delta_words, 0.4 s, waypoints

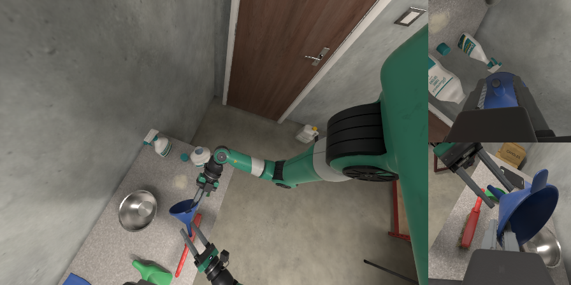R -78 639 -31, -44 47 -76, -88 -37 28, 7. L -104 651 -113, -65 16 74, -62 -68 -40, 40. Base. Head -75 69. Camera 915, 0 93 36, 100 0 0

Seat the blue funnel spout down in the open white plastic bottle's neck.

R left 17 up 55 away 104 tipaway 13 cw 5 tipleft 21 close 7 L left 16 up 5 near 40 ccw 9 B500500500 E501500
